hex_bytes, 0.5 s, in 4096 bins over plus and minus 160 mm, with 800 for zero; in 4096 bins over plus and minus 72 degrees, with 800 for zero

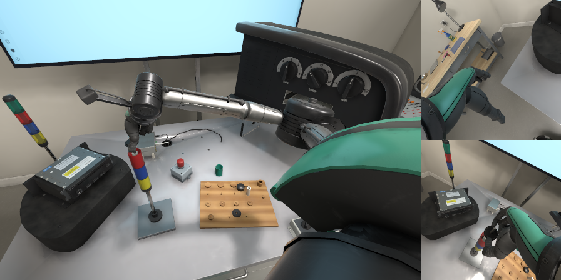R -219 334 406, -29 95 -10, -31 1 95, 19, tips 17 23 107, 17 68 108, 6 45 65, -10 41 58, -22 41 52. L -506 469 58, 1 100 -1, 97 -1 -23, 96, tips 15 12 123, 21 -106 124, 4 -106 125, -13 -107 122, -28 -104 102. Base. Head -42 38. Camera 1487, 0 62 79, 100 0 0

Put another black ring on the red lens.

7967FC95C800800800F58800800800800800800800800800800800800800800800800800800800800800000800800800800800800800800800800800800800800800800800800800800
